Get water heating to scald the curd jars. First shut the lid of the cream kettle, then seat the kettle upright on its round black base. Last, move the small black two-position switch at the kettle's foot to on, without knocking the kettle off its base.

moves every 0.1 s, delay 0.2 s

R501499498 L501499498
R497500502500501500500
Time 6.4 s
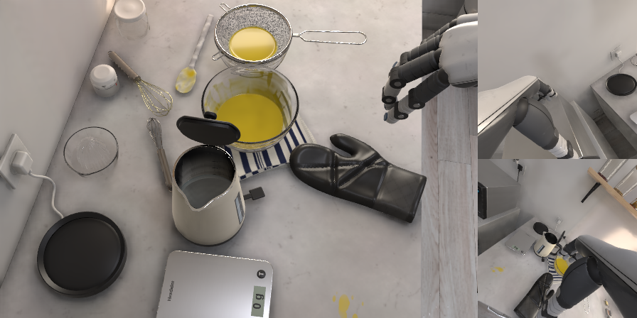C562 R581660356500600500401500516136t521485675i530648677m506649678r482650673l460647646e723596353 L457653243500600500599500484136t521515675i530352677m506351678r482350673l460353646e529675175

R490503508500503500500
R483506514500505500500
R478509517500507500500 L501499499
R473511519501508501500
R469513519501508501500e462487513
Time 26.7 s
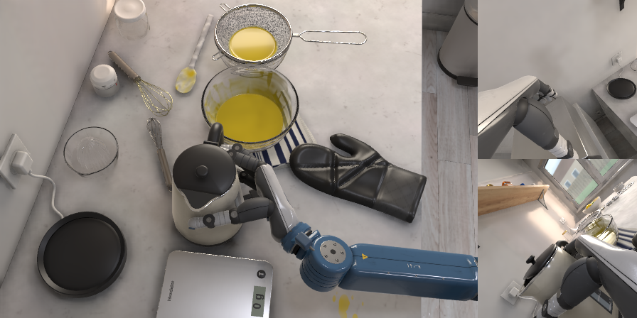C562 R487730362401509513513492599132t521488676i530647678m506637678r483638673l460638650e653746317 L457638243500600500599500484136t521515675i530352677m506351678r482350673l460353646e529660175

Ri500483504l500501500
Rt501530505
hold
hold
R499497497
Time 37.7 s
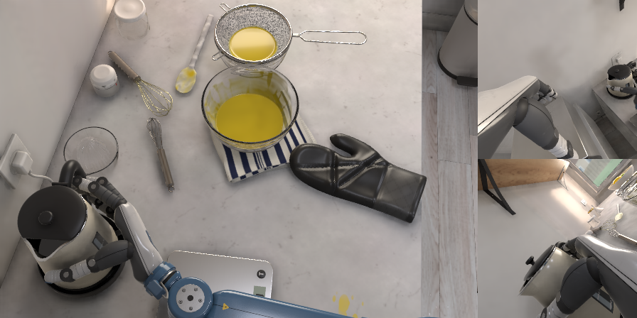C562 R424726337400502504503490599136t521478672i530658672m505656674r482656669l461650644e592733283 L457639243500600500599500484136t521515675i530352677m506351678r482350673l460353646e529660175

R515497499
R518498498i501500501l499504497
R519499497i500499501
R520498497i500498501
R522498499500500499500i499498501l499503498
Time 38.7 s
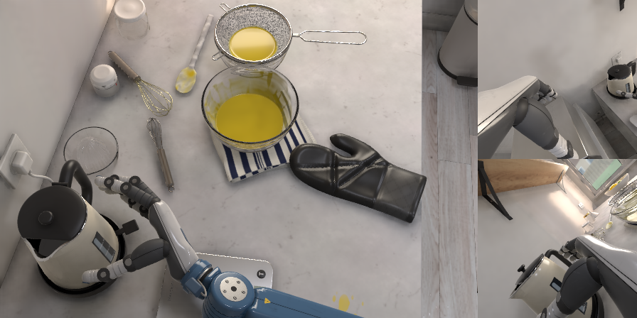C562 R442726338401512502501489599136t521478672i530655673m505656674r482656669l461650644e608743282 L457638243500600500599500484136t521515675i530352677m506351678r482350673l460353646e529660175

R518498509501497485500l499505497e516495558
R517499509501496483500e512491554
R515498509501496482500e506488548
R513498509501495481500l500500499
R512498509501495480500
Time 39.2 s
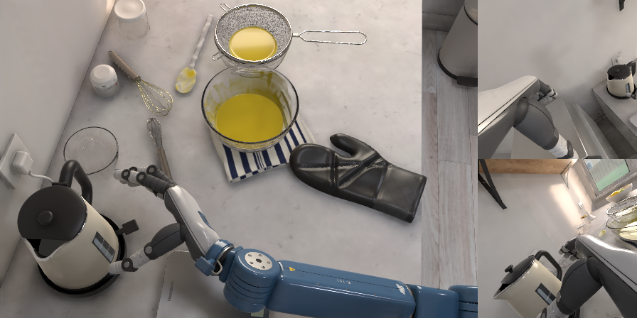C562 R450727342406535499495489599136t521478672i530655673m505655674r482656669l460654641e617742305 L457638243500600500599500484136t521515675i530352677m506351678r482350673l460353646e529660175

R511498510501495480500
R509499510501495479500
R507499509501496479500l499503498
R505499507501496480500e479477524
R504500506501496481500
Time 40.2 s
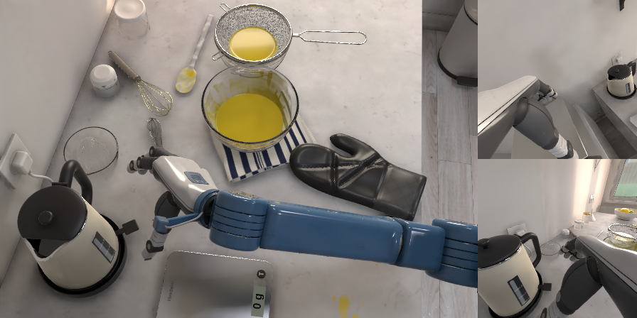C562 R458732350447584491477496597136t521478672i530655673m505655674r482656669l460653642e605724328 L457638243500600500599500484136t521515675i530352677m506351678r482350673l460353646e529660175

R499502501501498489500
R499502500500499491500
R499500499500499493500
hold
hold
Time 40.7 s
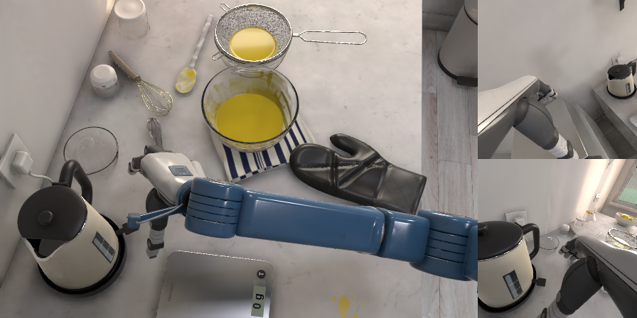C562 R458734351463592490473500596136t521478672i530655673m505655674r482656669l460654642e597718328 L457639243500600500599500484136t521515675i530352677m506351678r482350673l460353646e529660175

R501499499
hold
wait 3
R500500499
hold
hold
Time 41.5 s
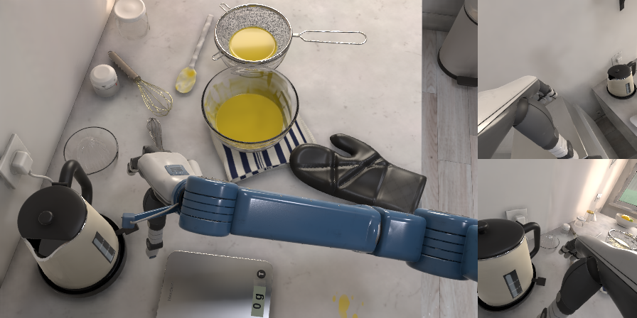C562 R458735351464593490473500596136t521478672i530655673m505655674r482656669l460654642e596718328 L457639243500600500599500484136t521515675i530352677m506351678r482350673l460353646e529660175

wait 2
Rt525516505i501508496m500504500r500501500
Rt566553499i504524487m500516497r499510497l498502499
Rt585597475i506539474m501539489r497527488l495503498
Rt557626446i507538470m501550478r495533483l488514487
Rt499620436m501542476r495530481l486519482
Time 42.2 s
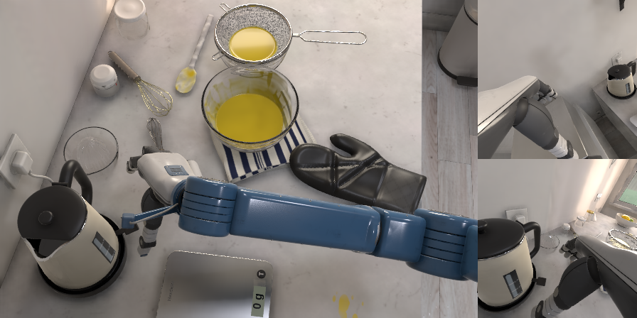C562 R458735351464593490473500596136t567507676i532671666m505666673r482662668l459654641e596718328 L457638243500600500599500484136t521515675i530352677m506351678r482350673l460353646e529660175

Rt474579454m500523482r497517487l489515485
Rt469536480i501503496m500506494r498513487
Rt486505500i495486514m500492507r499506494l497503496
Rt493483512i487446537m499437531r500471519l499494504
Rt488461518i487398542m500371508r505397522l507444520
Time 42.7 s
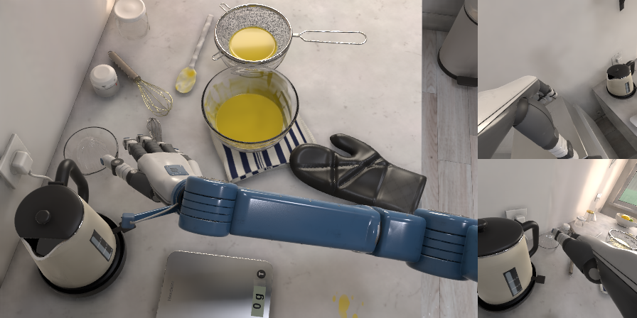C562 R458735351464593490473500596043t584645607i538702639m506715648r476701643l446668629e596718328 L457639243500600500599500484136t521515675i530352677m506351678r482350673l460353646e529660175

Rt473443512i493386522m502363454r510361474l519396495
Rt456437496i499416501m503413435r509393434l521400456
Rt465454493i501460494r506456433l508443441
Rt480475495i500490498m501497488l505487459
Rt490492497i500497499m501499497r500500489l505500485
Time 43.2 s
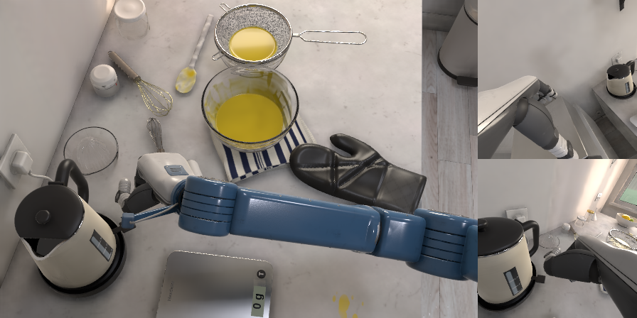C562 R458735351464593490473500596000t546580621i524573678m508563618r485558614l461558612e596718328 L457639243500600500599500484136t521515675i530352677m506351678r482350673l460353646e529660175

Rt497497497i500498499m501499497l502501493
R502498498500500502500t498498498i500497499m500500493
R503496497500501505500t498500498i500501500
R505496497500501508500
R505495497500502510500i500502501e513509501
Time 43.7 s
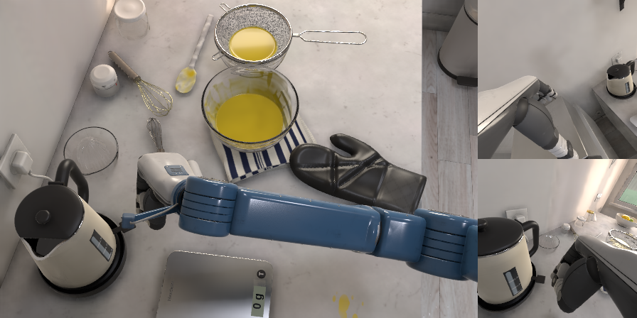C562 R458735351462592490473500596000t531562615i525566676m509562608r486557594l469555585e597719328 L457639243500600500599500484136t521515675i530352677m506351678r482350673l460353646e529660175

R506495497499502511500e516511500
R505494495499502513500
R505495494499502514500
R505495493499502515500
R504495493499503516500
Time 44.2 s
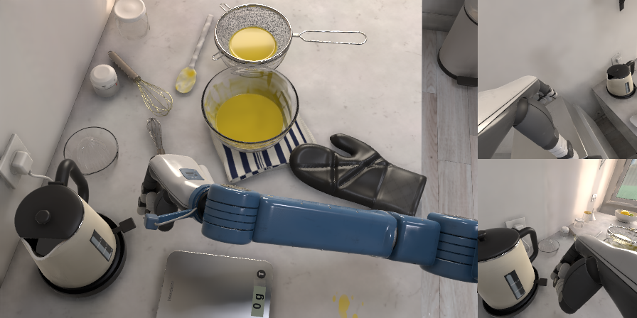C562 R459732350446584490477496597000t530563614i525567676m509562605r486557594l469555585e607726328 L457638243500600500599500484136t521515675i530352677m506351678r482350673l460353646e529660175

R504496492499503517500
R504496491499503518500
R504496492499503518500e520518484
R503496491499503519500e517517481
R503497491499504519500e515517478
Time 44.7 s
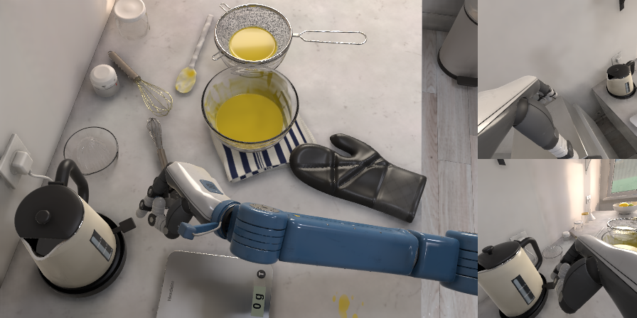C562 R460729347425565492483493598000t530563614i525567676m509562605r486557594l469555585e618735322 L457638243500600500599500484136t521515675i530352677m506351678r482350673l460353646e529660175

R502497490499504519500e512517473
R501497490499503518500e509516469
R500498489499503517500e506515466
R501499489499503516500
R500498489499503516500
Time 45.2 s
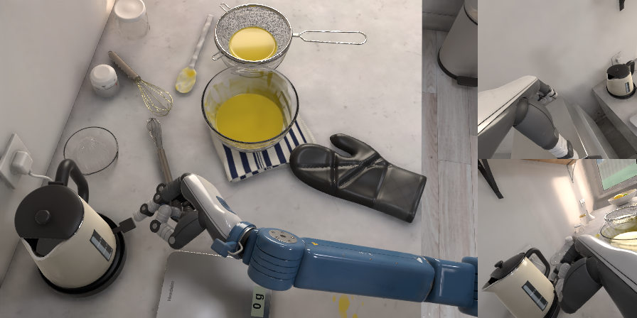C562 R459727343409540494490491599000t530563614i525567676m509562605r486557594l469555585e626743310 L457638243500600500599500484136t521515675i530352677m506351678r482350673l460353646e529660175

R500499490499503515500e499509471
R499499490499503513500e498504483
R499499491500503511500e497501492
R499499492500502509500e496500494
R500499494500501507500e496501495
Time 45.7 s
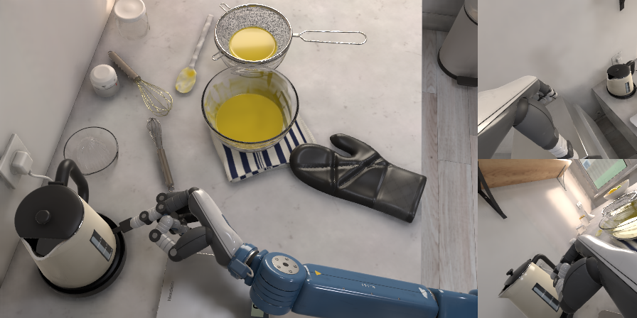C562 R459725339402517498496491600000t530563614i525567676m509562605r486557594l469555585e627747300 L457638243500600500599500484136t521515675i530352677m506351678r482350673l460353646e529660175

Re496500496
R501499498500500502500
hold
hold
hold
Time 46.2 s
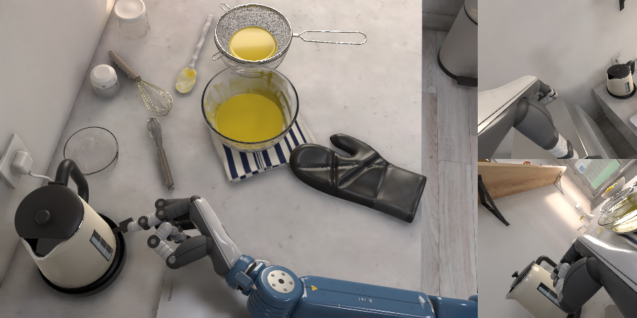C562 R458725337400509499498491600000t530563614i525567676m509562605r486557594l469555585e628747298 L457638243500600500599500484136t521515675i530352677m506351678r482350673l460353646e529660175

Rt500500504i499508502m500500501
Rt497494529i496538506m499507517r500501508l500499502
Rt495466555i496576498m497540546r498516539l500498521
Rt495423552i503603476m497586549r496567563l495531558
Rt494395510i504587464m498610525r495615544l487589555
Rt496420487i505549471m500585498r499613509l487622509
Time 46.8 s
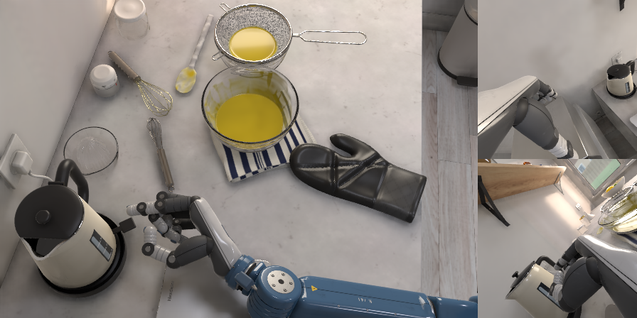C562 R458725337400509499498491600065t525532667i522637677m506598651r484572635l468554610e627747298 L457638243500600500599500484136t521515675i530352677m506351678r482350673l460353646e529660175

Rt499459481i505513489r500568485l490590480
Rt499481484i504502496m500513493l499540474
Ri503500498r500505496l502509490
Rm500502499l501506492
R500498499t499501500i500498503m500499502r500498502l502498502
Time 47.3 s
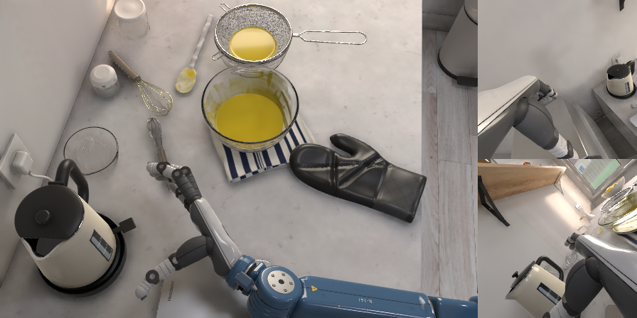C562 R458725337400509499499491600136t522448650i530684648m505684648r482685644l456675621e628748298 L457638243500600500599500484136t521515675i530352677m506351678r482350673l460353646e529660175

R499498499t500506504i500494507m500495506r500494507l502495506
R496498499t500510506i500491510m500491509r500491510l503491510
R494499499t500510511i500489511m500489511r500490511l502491509
R492499499t500511511i500489511m500489511r500489510l501490509e487496500
R492499499t500512509i500488510m500489510r500489510l501490509e487496500
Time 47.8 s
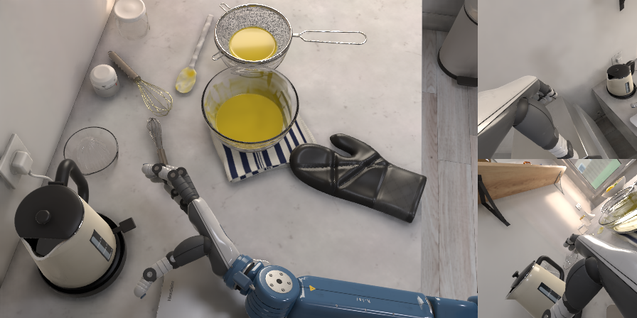C562 R456725337400509499498491600136t521456656i530676657m505677657r482677653l460667630e626747298 L457638243500600500599500484136t521515675i530352677m506351678r482350673l460353646e529660175

R491498499t500510506i500488509m500489509r500489509l500495504e486495499
R490498498t500507504i500491506m500489508r500489508l500496503e484495498
R489499498i500494504m500495504r500494504l500496503e483494497
R487498498t500502501i500495503m500495503r500495503e482494497
R486498499m500497502e481493497
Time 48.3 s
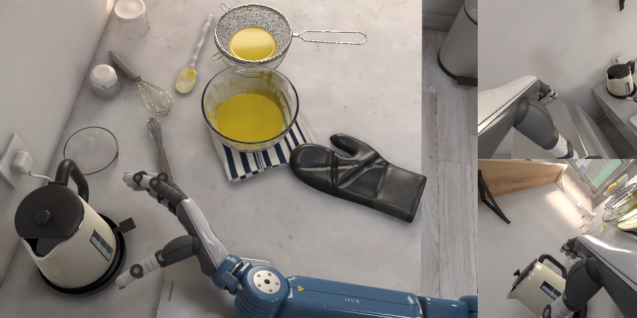C562 R451725337400509499498491600136t522470667i530660670m506660671r482660666l460657639e621745297 L457639243500600500599500484136t521515675i530352677m506351678r482350673l460353646e529660175

R486498499t500504502e481493498
R486498499t500502501e481492498
R486499499t500504503e481492498
R485499499t500503501i500497501m500498501e480492497
R485498499t500501500i500500501m500500501e479491497
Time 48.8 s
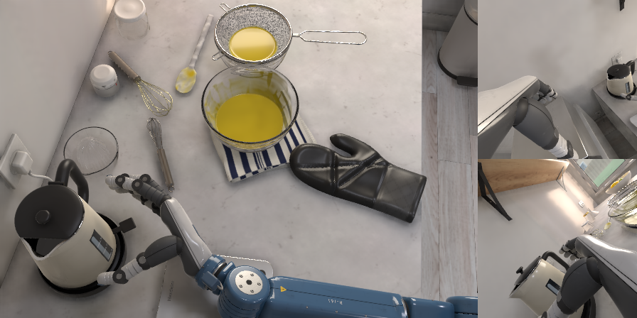C562 R443726337400509499498491600136t521474669i529657672m506658673r482658668l460654641e614743296 L457638243500600500599500484136t521515675i530352677m506351678r482350673l460353646e529660175

R485498498t500501500e479490497
R485498498m500501500e480490497
R486499498t500500501e480490497
R486498499e480490498
R486499499e480489498
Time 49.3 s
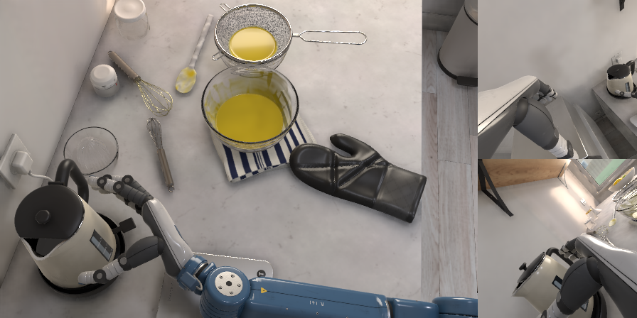C562 R435726337400509499498491600136t521476670i529657673m506657674r482658668l460654641e606739295 L457639243500600500599500484136t521515675i530352677m506351678r482350673l460353646e529660175

R486498498e480489498
R487498498e481489498
R488497499e481488499
R488498499e482488499
R489498499e483488499
